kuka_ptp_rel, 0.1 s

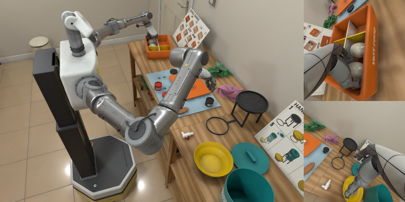R joints 75 89 -42 107 -93 84 -141, 553 -330 1241, 0 0 -100, 100 0 0, 104, tips 9 -10 133, 25 112 135, 7 113 135, -11 113 131. L joints 41 66 -26 50 94 -77 -83, 632 680 894, 8 24 -97, -48 86 17, 37, tips 12 -12 134, 16 -82 136, 7 -49 68, -11 -47 60. Torso joints 736. Base. Camera 144 -972 1919, 20 66 -72, 96 -28 0

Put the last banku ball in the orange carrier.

L: GRIP(37.7)
